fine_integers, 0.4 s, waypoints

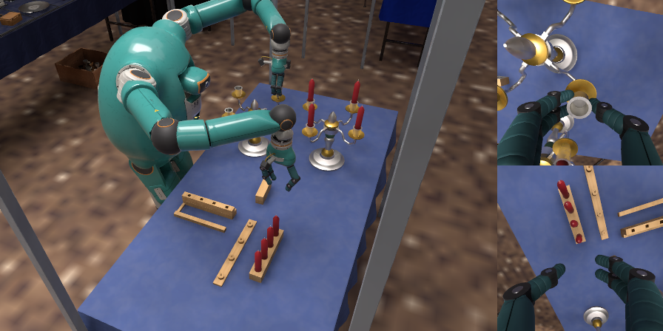R 498 -412 1011, 0 0 -100, -87 49 0, 43, tips 0 -31 145, 12 30 147, -12 30 146. L 443 138 996, 0 -2 -100, 15 99 -2, 19, tips 0 19 144, 12 -17 146, -12 -17 146. Base. Camera 550 -1329 1883, -12 74 -66, 99 14 -2
49758,-41159,101099,-15810,27114,-26,4334,0,-3053,14550,1152,3000,14660,-1152,2983,14628,44350,13827,99634,2380,31306,-371,1931,0,1946,14433,1151,-1678,14632,-1152,-1713,14593,0,0,0

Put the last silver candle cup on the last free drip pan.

49752,-41176,101103,-15808,27115,-30,4415,0,-3016,14532,1151,3074,14674,-1151,2993,14622,44353,13842,99471,2380,31313,-368,432,0,-302,13423,1151,222,13732,-1152,73,13878,-5,-17,2
